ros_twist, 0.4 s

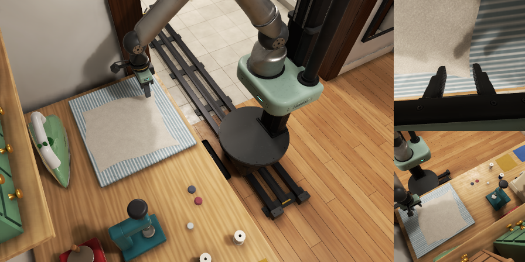R 561 -80 55, 0 1 -100, -3 -100 -1, 42. Camera 753 709 916, -26 -50 -82, -88 48 -1

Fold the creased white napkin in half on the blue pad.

twist: {linear: {x: 0.000, y: 0.000, z: -0.059}, angular: {x: 0.02, y: -0.01, z: -0.05}}
gripper: {position: 0.042}
